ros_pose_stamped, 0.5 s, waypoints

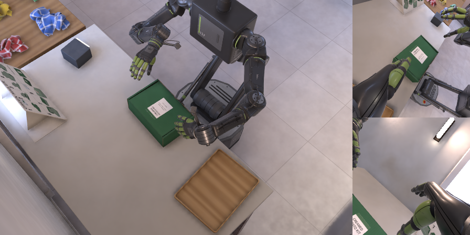R 493 -49 1051, 61 19 -77, 73 24 64, 96, tips 15 -12 123, 21 105 125, 4 107 125, -13 107 122, -28 105 102. L 473 280 1039, -80 -25 -54, -57 61 55, 30, tips 55 -104 75, 27 -144 97, 4 -153 102, -17 -145 97, -40 -122 85. Base. Camera 1139 808 2506, -36 -35 -87, -72 70 1
right_pose: {position: {x: 0.4931, y: -0.0491, z: 1.0513}, orientation: {x: 0.552, y: 0.761, z: 0.275, w: 0.203}}
right_gripper: {position: 0.0960}
right_thumb: {thumb_x: 0.0150, thumb_y: -0.0124, thumb_z: 0.1229}
right_index: {index_x: 0.0214, index_y: 0.1046, index_z: 0.1246}
right_middle: {middle_x: 0.0037, middle_y: 0.1066, middle_z: 0.1250}
right_ring: {ring_x: -0.0128, ring_y: 0.1066, ring_z: 0.1220}
right_little: {little_x: -0.0283, little_y: 0.1046, little_z: 0.1021}
left_pose: {position: {x: 0.4734, y: 0.2803, z: 1.0391}, orientation: {x: 0.429, y: -0.766, z: -0.097, w: 0.469}}
left_gripper: {position: 0.0297}
left_thumb: {thumb_x: 0.0554, thumb_y: -0.1038, thumb_z: 0.0748}
left_index: {index_x: 0.0272, index_y: -0.1437, index_z: 0.0969}
left_middle: {middle_x: 0.0042, middle_y: -0.1532, middle_z: 0.1018}
left_ring: {ring_x: -0.0174, ring_y: -0.1448, ring_z: 0.0971}
left_little: {little_x: -0.0397, little_y: -0.1225, little_z: 0.0854}
base: {forward: 0.0000, left: 0.0000, turn_left: 0.000}

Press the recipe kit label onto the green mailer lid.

right_pose: {position: {x: 0.5085, y: -0.0788, z: 1.0722}, orientation: {x: 0.552, y: 0.760, z: 0.276, w: 0.202}}
right_thumb: {thumb_x: 0.0159, thumb_y: -0.0119, thumb_z: 0.1230}
right_index: {index_x: 0.0215, index_y: 0.1063, index_z: 0.1239}
right_middle: {middle_x: 0.0037, middle_y: 0.1063, middle_z: 0.1247}
right_ring: {ring_x: -0.0127, ring_y: 0.1059, ring_z: 0.1220}
right_little: {little_x: -0.0277, little_y: 0.1049, little_z: 0.1017}
left_pose: {position: {x: 0.4737, y: 0.2801, z: 1.0386}, orientation: {x: 0.428, y: -0.766, z: -0.099, w: 0.469}}
left_gripper: {position: 0.0296}
left_thumb: {thumb_x: 0.0555, thumb_y: -0.1042, thumb_z: 0.0750}
left_middle: {middle_x: 0.0041, middle_y: -0.1532, middle_z: 0.1019}
left_ring: {ring_x: -0.0174, ring_y: -0.1451, ring_z: 0.0967}
left_little: {little_x: -0.0396, little_y: -0.1227, little_z: 0.0852}
base: {forward: -0.0001, left: -0.0001, turn_left: 0.000}
